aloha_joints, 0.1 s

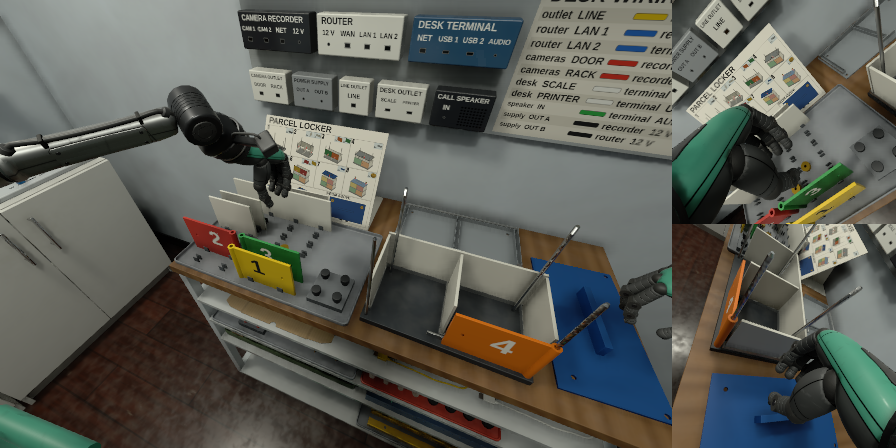R joints 47 80 -54 89 116 -62 -64, 448 -400 192, 0 0 -100, 50 87 0, 25, tips 15 27 124, 21 67 126, 4 67 125, -12 67 122, -27 70 109. L joints 86 73 -83 112 71 -59 31, 505 265 282, 0 0 -100, -97 23 0, 25, tips 15 -27 124, 21 -67 125, 4 -67 125, -12 -68 122, -27 -69 109. Torso joints 351. Base. Head 15 40. Camera 97 23 615, 72 20 -67, 27 -96 -1
[1.503, 1.266, -1.450, 1.961, 1.237, -1.029, 0.542, 0.26, 0.015, -0.027, 0.124, 0.021, -0.067, 0.125, 0.004, -0.067, 0.125, -0.012, -0.068, 0.122, -0.027, -0.069, 0.109, 0.826, 1.403, -0.935, 1.549, 2.031, -1.088, -1.116, 0.26, 0.015, 0.027, 0.124, 0.021, 0.067, 0.126, 0.004, 0.067, 0.125, -0.012, 0.067, 0.122, -0.027, 0.070, 0.109, 0.351, 0.000, 0.000, 0.000, 0.269, 0.698]

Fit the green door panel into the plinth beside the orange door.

[1.439, 1.308, -1.464, 1.876, 1.266, -0.927, 0.421, 0.26, 0.015, -0.026, 0.125, 0.021, -0.067, 0.125, 0.004, -0.066, 0.125, -0.013, -0.068, 0.122, -0.028, -0.068, 0.109, 0.826, 1.402, -0.935, 1.548, 2.030, -1.089, -1.116, 0.25, 0.015, 0.027, 0.124, 0.021, 0.067, 0.126, 0.004, 0.067, 0.126, -0.012, 0.067, 0.122, -0.027, 0.070, 0.109, 0.351, 0.000, 0.000, 0.000, 0.268, 0.698]
